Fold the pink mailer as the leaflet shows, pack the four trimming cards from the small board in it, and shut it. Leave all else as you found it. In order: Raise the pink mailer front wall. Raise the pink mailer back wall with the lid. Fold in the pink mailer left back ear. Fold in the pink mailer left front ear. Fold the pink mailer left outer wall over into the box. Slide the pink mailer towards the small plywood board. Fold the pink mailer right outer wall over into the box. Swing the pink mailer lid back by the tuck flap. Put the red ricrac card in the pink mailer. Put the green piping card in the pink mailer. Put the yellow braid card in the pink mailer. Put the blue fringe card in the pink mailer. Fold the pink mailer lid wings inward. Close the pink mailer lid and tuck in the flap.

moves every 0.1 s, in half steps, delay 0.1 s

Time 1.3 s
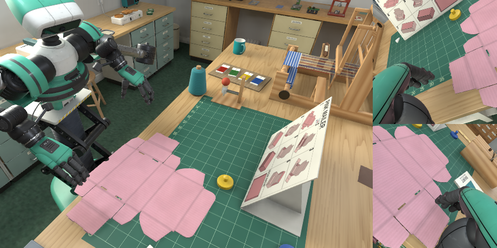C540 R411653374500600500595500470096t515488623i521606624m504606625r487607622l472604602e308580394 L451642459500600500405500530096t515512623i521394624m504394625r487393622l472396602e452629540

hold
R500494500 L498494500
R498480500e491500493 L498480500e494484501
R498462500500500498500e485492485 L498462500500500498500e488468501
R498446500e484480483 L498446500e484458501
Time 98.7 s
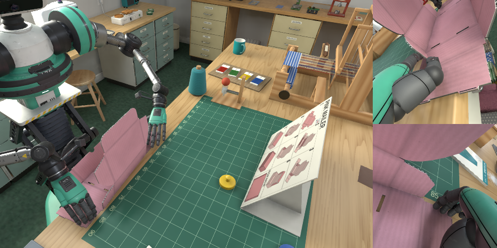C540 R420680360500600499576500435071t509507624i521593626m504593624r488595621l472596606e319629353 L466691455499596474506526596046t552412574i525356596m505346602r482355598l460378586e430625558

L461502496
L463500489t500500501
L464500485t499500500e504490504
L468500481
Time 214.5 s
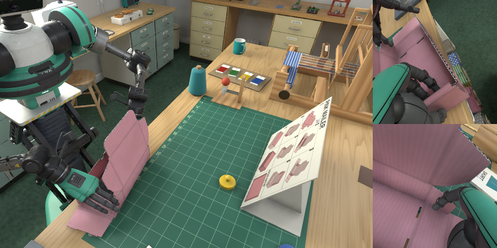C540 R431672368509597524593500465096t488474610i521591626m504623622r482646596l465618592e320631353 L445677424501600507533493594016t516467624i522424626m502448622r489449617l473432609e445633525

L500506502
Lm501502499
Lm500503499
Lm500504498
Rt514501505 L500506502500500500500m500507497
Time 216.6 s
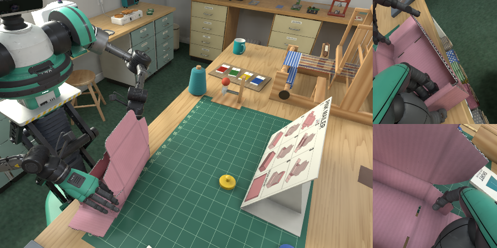C540 R431672368509597524594500465096t532475617i521591626m505621623r482646596l465618592e320631353 L446677424502599510533490594010t517467624i521436626m504448622r489450616l473432609e446633523

Li499511498m501509498
Rt509500498 Li500506498m499510497
Rt510501498
Rt510503499
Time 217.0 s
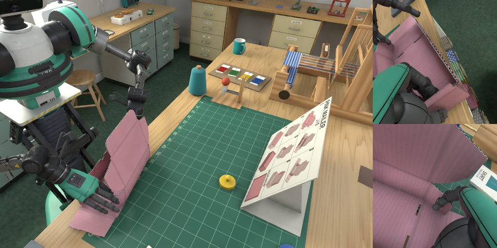C540 R431672367509597524593500464096t537475616i521591626m509621623r482646596l465618592e320631353 L446677424502600510533490594004t517467625i521447624m506449622r489451616l473432609e446633523

Rt505504501
Rt499504503
Rt495503503
Rm502498500 Li499505498m502500499
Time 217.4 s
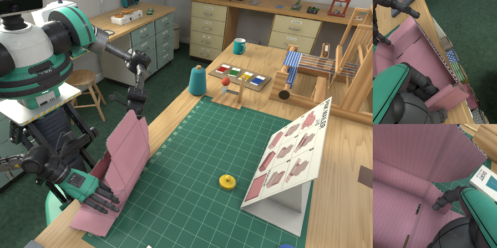C540 R431672368509597524593500465096t544476616i521591626m510621623r482646596l465618592e320631353 L446677424502600510533490594004t517468625i521448624m503450622r489451616l473432609e446633523

Li499507497m502499498
L500506502i499510495
Li499512494m501502497
L500508500502500500500i499514493m500504498
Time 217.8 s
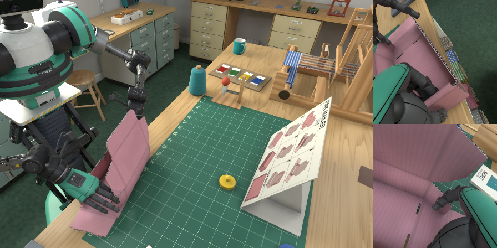C540 R431672368509597524593501464096t541477617i521591626m511621622r482646596l465618592e320631353 L446677424502599510533490594005t517467625i521448624m505448621r489451616l473432609e446633523

L500514500508500497500i499515492m499505499
L500516500512500497500
L500518500514500497500
L500518502516500497500i498500500m500499501
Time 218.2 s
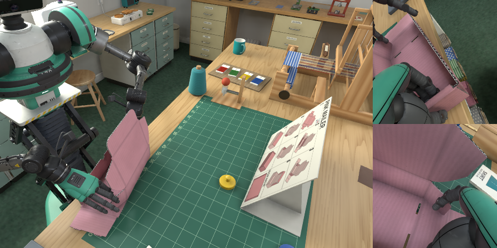C540 R431672368509597524593501464096t541477617i521591626m511621622r482646596l465618592e320631353 L446677423503599514533486593004t517469625i522450622m504451621r489453615l473432609e446633521

L500520504516500497500i498499501m500497503
L500518504516500497500i498500501m500495504
L500518502516500497500i498503500m500497503
L500516502514500497500i498506499m500499501r500502499
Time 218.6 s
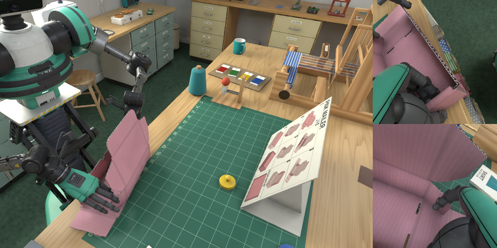C540 R431672368509597524593501464096t541477617i521591626m511621622r482646596l465618592e320631353 L446679424506597524532476591006t516468625i521448624m504448623r489453615l473432609e447633516

L500518502512500497500i499508498m500502499
L500518502510500497500
L500518504
L501520506i503500499m500504496
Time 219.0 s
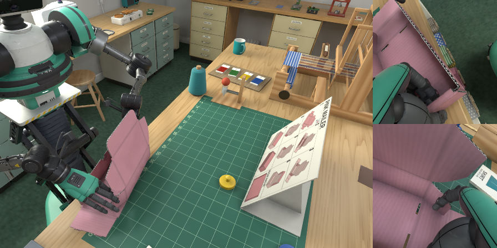C540 R431672368509597524593500464096t541477617i521591626m511621622r482646596l465618592e320631353 L446679424509595531532468589006t516469625i519448625m504448624r489453614l473432609e448632512

Li503497500m500505495
Li503496500m500506494
L500516504i503501499m501507495
L500518504i501504497m501508495
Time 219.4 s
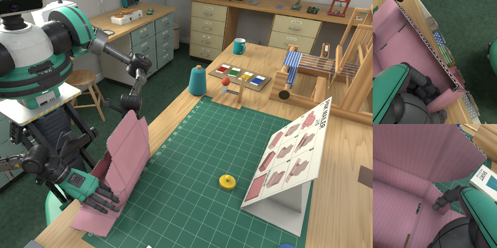C540 R431672368509597524593500464096t541477617i521591626m511620622r482646596l465618592e320631353 L446680424509595531532468589006t516469625i521447624m504449621r489452614l473432609e448633513

L500516504504498502500i499507497m501510497
hold
L501514506i497504500m500501502
Li497507499m501501502
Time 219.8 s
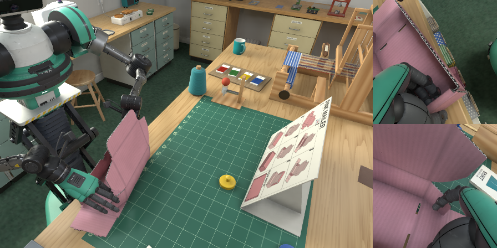C540 R431672368509597524593500464096t541477617i521591626m511620622r482646596l465618592e320631353 L446681423509595530531468590006t516470625i522448623m504450621r489453614l473432609e447633513

Rt500497498m499500500 Li498508499
Rt487493498m500499500 Li499510497m502501501
Rt487492497m501500500 Li500511496m501502499
Rm501499500 Li500510495m500503498
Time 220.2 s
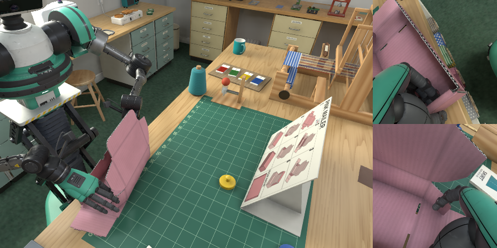C540 R431672368509597524593500464096t534473616i521591626m511621622r482646596l465618592e320631353 L445680424508595530532469590006t515470625i520450624m505449624r489453614l473432609e447633513

Rt497498499
Rt499500500
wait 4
R496500502
R488502505
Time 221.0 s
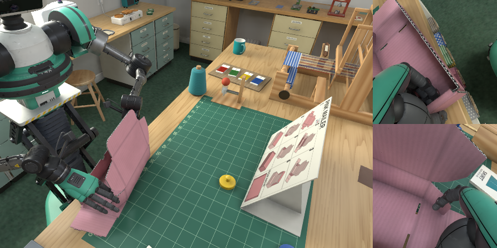C540 R431672368509597524593500464096t527470615i521591626m511621621r482646596l465618592e320631353 L445681424508595530531469590006t516470625i520449624m505449623r489453614l473432609e447633513

R481504512
R477502516
R478502524 Li501502498m499501498
R482502528 Li502502498m498501497
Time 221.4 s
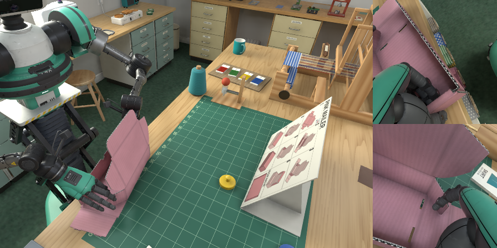C540 R427672370509597524593500464096t527470615i521591626m511623621r482646596l465618592e316630353 L445681424508595530531469590006t516470625i520449624m505449623r489453614l473432609e447633513

R491500531 Lm499502496
R497500532m500498501 Li500505497m500504497
R505500536 Li499508497m501505498r500503499
R511500533 Li498510497m501506500
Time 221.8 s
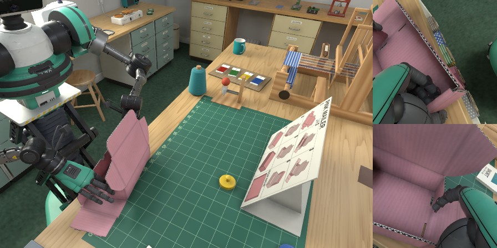C540 R425672376509597524593500464096t527470615i521591626m511622621r482646596l465618592e315630354 L446681424509595531531468589006t516469625i522448623m503449621r489452614l473432609e447633513

R517500533
R519500528 Li498503500m501501501
R518500522 Li498504499m502500500
R515500515 Li498505498m502500499
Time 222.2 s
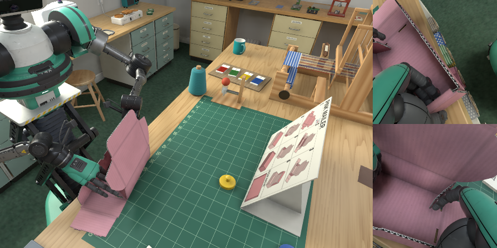C540 R428672382509597524593500464096t527470615i521591626m510621622r482646596l465618592e319634356 L446681424508595530531469590005t516469625i521449624m504450622r489453615l473432609e447633513

R505496508 Li499506497m501501498
R490490503 Li500508497m500503498
R480482498 Li501509496m499504498
R474476496
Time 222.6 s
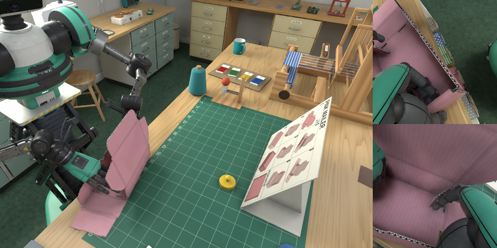C540 R428671384509597524593500464096t527470615i521591626m511620622r482646596l465618592e320635356 L445681424508595530532469590006t515469625i520449623m506449622r489453615l473432609e447633513

R473470494
R473470490
R475472486t499499500
R472478482t498499499
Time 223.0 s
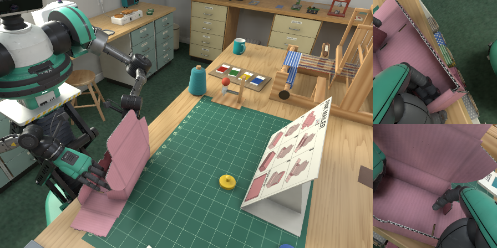C540 R422665383509597524593500464096t527470615i521591626m511620622r482646596l465618592e315630354 L446681424508595530531469590005t516469625i521449623m505449622r489453615l473432609e447633513

R476484484t497498499
R481492488
hold
R498498498
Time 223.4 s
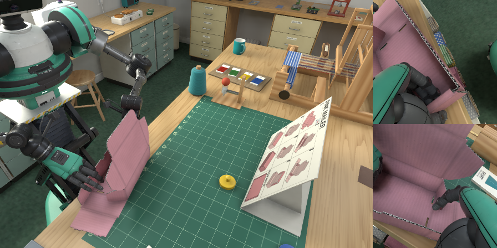C540 R417662380509597524593500464096t524469614i521591626m511620622r482646596l465618592e309624352 L446681424508595530531469590005t516469625i521449623m505449622r489453615l473432609e447633513

hold
Rt499500500
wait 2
R502502500
R504502498
hold
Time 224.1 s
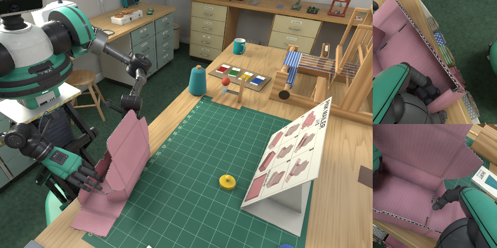C540 R417662380509597524593500465096t523469614i521591626m511620622r482646596l465618592e309623352 L446681424508595530531469590005t516469625i521449623m505449622r489453615l473432609e447633513

hold
hold
R490500499496496498500t492524510i500497499m493480503r505455525l507483513
R478500496494490497500t492530510i500491499m493475503r505450525l507478515
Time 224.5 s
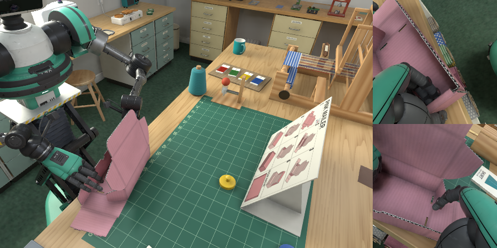C540 R417662380509597524594500465096t523469614i521591626m511620622r482645598l466618592e309623352 L446681424508595530531469590005t516469625i521449623m505449622r489453615l473432609e447633513

R467500491488482495500t494526508i500496500m495478502r504458516
R467500487485478493500t498514502i500495500m499488500r501484502
R472502484481476490500t500510500m499489500r500489500l500493503
R484504481481478488500t500509499m500488500r500488500l500490503
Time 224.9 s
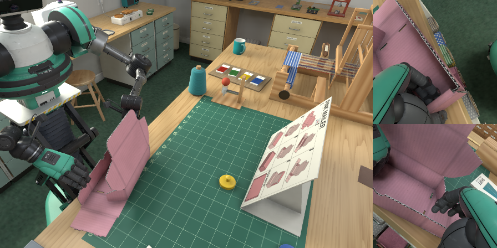C540 R411662377510598516597494477073t515500625i521584625m504593625r487595622l472596607e302615350 L446681424508595530531469590005t516469625i521449623m505449622r489453615l473432609e447633513

R500514476479480486500t500509499m500495500r500490500l500490502
R514524473481482486500t500505500m500495500l500496501
R526530474483484486500t500503500i500498500m500499500l500498500
R536530475485486485500t500511500i500494500m500496500r500499500
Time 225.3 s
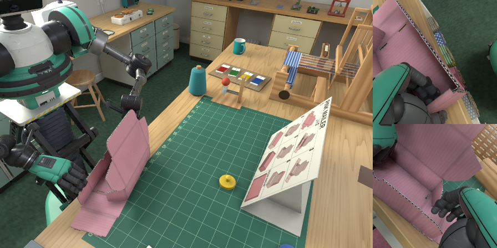C540 R411665372519598504598482492058t515509624i521582625m504584625r487584621l472587609e298608350 L446681424508595530531469590005t516469625i521449623m505449622r489453615l473432609e447633513

R542524478491486487500t500503500i500499500m500499500
R546516480495486488500t500499500i500502500
R543508484499488492500i500504500
R533504489500492496500
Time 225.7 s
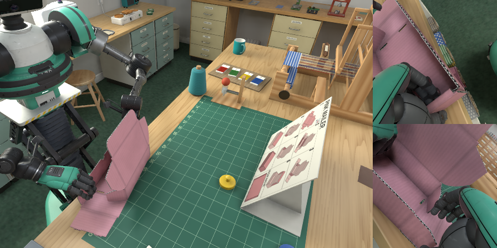C540 R420670367527596500596473504053t515513624i521581625m504582625r487583621l472585609e301615351 L446681424508595530531469590005t516469625i521449623m505449622r489453615l473432609e447633513

R524502496502490496500
R516502499501486494500
R516498501501480490500
R518496500503474488500
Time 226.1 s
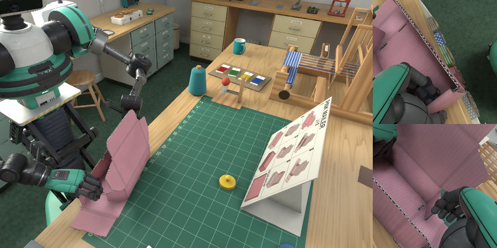C540 R424670367530595503595470511056t515511624i521582625m504582625r487583622l472585609e305618351 L446681424508595530531469590005t516469625i521449623m505449622r489453615l473432609e447633513

R520496500505470486500
R522496502505470486500t500502500
R523498506505472484500
R521498508506472481500
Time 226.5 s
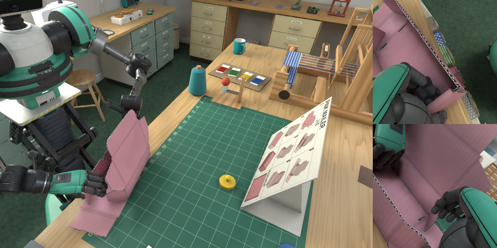C540 R428669367537592513587461529057t516510624i521582625m504582625r487583622l472585609e308618350 L446681424508595530531469590005t516469625i521449623m505449622r489453615l473432609e447633513

R519498510506472483500
R519496514507470485500t499502501
R520498518507468489500 Li499502499m500501500
R518500522505468493500e541530510 Li499503499m499501500
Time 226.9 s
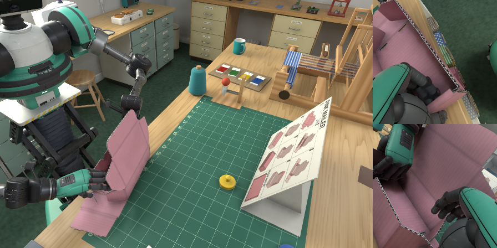C540 R432668370544586525575450543056t516511625i521582625m504582625r487583622l472585609e312627353 L446681424508595530531469590005t516469625i521449623m505449622r489453615l473432609e447633513

R516500525504470496500t499502500 Li498504499m499502500
R517498527500472498500 Li499506499m499503500
R513502529498474502500 Li499508498m500504499
R513502529496476504500 Li500509497m501504498
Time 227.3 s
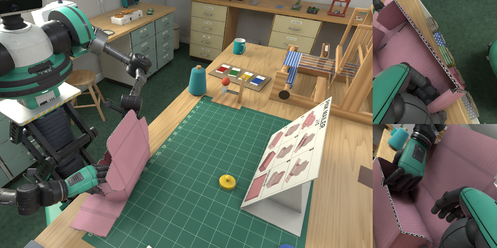C540 R435668376540585535563447557055t514512625i521582625m504582625r487583622l472585609e320632354 L445681424508595531531468590005t515469625i520449624m503449623r489453615l473432609e447633513

R509502529495478507500
R507502531491482507500
R501502532491486509500
R499502532491488509500t501501499
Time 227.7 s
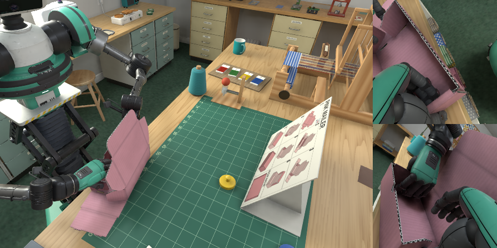C540 R436669382531588536556453568055t514512625i521582625m504582625r487583622l472585609e327633354 L445681424508595530531469590005t516470625i520450624m504450622r489453615l473432609e447633513

R498502526491490507500
R498502518492494505500
R499494506
R502488498500504502500t502501500
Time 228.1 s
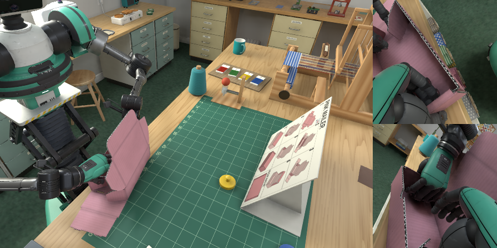C540 R435669386525591532554459574055t514512624i521582625m504582625r487583622l472585609e330632354 L445681424508595530531469590005t516470625i520450624m504450622r489453615l473432609e447633513

R501478494500506502500t502500500
R501470494500510500500
R499466494502512500500
R497468494502514498500
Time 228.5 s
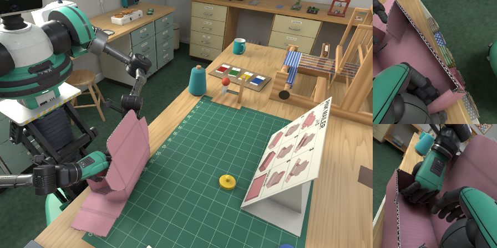C540 R435664385526591531558459571056t515511624i521582625m504582625r487583622l472585609e329630353 L445681424508595530531469590005t516470625i520450624m504450622r489453615l473432609e447633513

R498476496502514498500t501500501
R500482498502512498500
R502490500
Rt499500500
